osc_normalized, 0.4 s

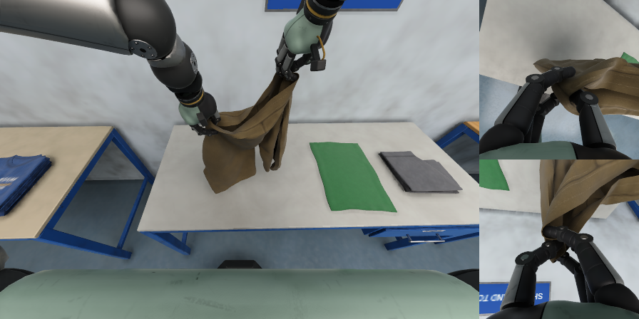R 587 -130 1385, 47 8 -88, -21 98 -2, 0, tips 0 -2 141, 23 -13 140, 0 11 150, -23 -12 140. L 518 96 1245, 37 -7 -93, 32 -92 20, 0, tips 0 -2 142, 23 14 139, 0 -13 151, -23 14 140. Base. Head 0 52. Camera 131 0 1578, 61 0 -79, 0 -100 0

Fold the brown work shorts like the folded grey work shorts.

[0.030, -0.045, -0.035, 0.018, -0.012, -0.106, 1.00, 0.000, 0.000, 0.000, 0.000, 0.000, 0.000, 0.000, 0.000, 0.000, 0.000, 0.000, 0.000, 0.139, 0.143, 0.216, 0.116, -0.079, -0.160, 1.00, 0.000, 0.000, 0.000, 0.000, 0.000, 0.000, 0.000, 0.000, 0.000, 0.000, 0.000, 0.000, 0.000, 0.000, 0.000, 0.000, 0.000]
